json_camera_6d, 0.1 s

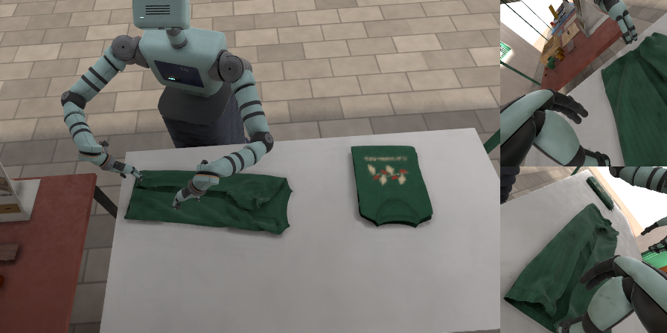R -484 45 1381, 4 53 85, 98 15 -15, 56, tips 12 5 105, 18 73 105, 3 74 105. L -225 131 1229, 4 50 87, 95 -29 12, 55, tips 13 -5 104, 18 -73 105, 3 -74 106. Base. Camera 1284, -4 -50 -87
{"right": {"position": [-0.484, 0.045, 1.381], "rotation": [0.208, -0.833, 0.513, 0.977, 0.154, -0.145], "gripper": 0.056, "thumb": [0.012, 0.005, 0.105], "index": [0.018, 0.073, 0.105], "middle": [0.003, 0.074, 0.105]}, "left": {"position": [-0.225, 0.131, 1.229], "rotation": [-0.309, -0.819, 0.483, 0.950, -0.288, 0.120], "gripper": 0.055, "thumb": [0.013, -0.005, 0.104], "index": [0.018, -0.073, 0.105], "middle": [0.003, -0.074, 0.106]}, "base": [0.000, 0.000, 0.000]}

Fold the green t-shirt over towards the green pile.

{"right": {"position": [-0.484, 0.040, 1.385], "rotation": [0.259, -0.829, 0.496, 0.965, 0.196, -0.176], "gripper": 0.057, "thumb": [0.012, 0.005, 0.105], "index": [0.018, 0.074, 0.105], "middle": [0.003, 0.074, 0.105]}, "left": {"position": [-0.254, 0.134, 1.235], "rotation": [-0.350, -0.806, 0.476, 0.936, -0.323, 0.141], "gripper": 0.056, "thumb": [0.013, -0.005, 0.104], "index": [0.018, -0.073, 0.105], "middle": [0.003, -0.074, 0.106]}, "base": [0.000, 0.000, 0.000]}
